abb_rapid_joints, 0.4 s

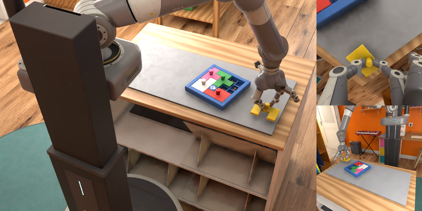R joints 54 71 12 81 -35 30 11, 491 -477 71, 5 -5 -100, 71 -71 7, 13, tips 0 -20 175, 30 111 168, 0 16 178, -30 111 167. Torso joints 919. Camera -698 -673 1170, 63 37 -69, 46 -89 -6
MoveAbsJ [54.5,71.0,11.9,80.7,-35.2,30.4,10.6], vmax, fine, tool0;
g_MoveTo 13.2;
Set_thumb [0.0,-20.0,175.4];
Set_index [30.3,111.3,167.5];
Set_middle [0.0,16.5,177.6];
Set_ring [-30.3,110.6,167.1];
Set_torso [919.3];

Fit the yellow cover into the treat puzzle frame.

MoveAbsJ [54.8,68.3,12.3,82.4,-34.9,31.6,10.0], vmax, fine, tool0;
g_MoveTo 0.0;
Set_thumb [0.0,-1.9,168.0];
Set_index [30.3,98.4,174.9];
Set_middle [0.0,-10.8,164.0];
Set_ring [-30.3,99.4,173.6];
